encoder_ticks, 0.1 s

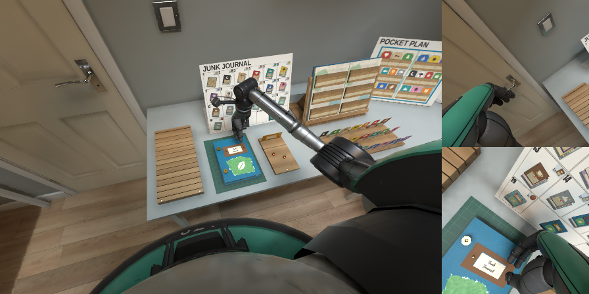R joints 36 27 -37 81 38 -97 28, 460 -200 45, -59 -3 -81, 81 -4 -59, 12, tips 15 34 125, 24 60 125, 6 60 125, -10 41 61, -21 39 56. L joints 104 70 -57 116 86 -102 43, 407 275 507, 0 0 -100, -100 0 0, 96, tips 15 12 123, 21 -106 124, 4 -106 125, -13 -107 122, -28 -104 102. Torso joints 359. Base. Head -14 54. Camera 83 -17 579, 54 -14 -83, -25 -97 1
2458,2360,1632,2974,2476,945,2363,12,15,34,125,24,60,125,6,60,125,-10,41,61,-21,39,56,3226,2843,1394,3364,3029,892,2537,96,15,12,123,21,-106,124,4,-106,125,-13,-107,122,-28,-104,102,359,0,0,2048,1886,2665

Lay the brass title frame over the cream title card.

2391,2447,1681,3086,2479,1005,2360,12,15,33,125,24,60,125,7,60,125,-10,41,65,-21,39,58,3226,2844,1394,3364,3028,893,2536,96,15,12,123,21,-106,124,4,-106,125,-13,-107,122,-28,-104,102,359,0,0,2048,1886,2665
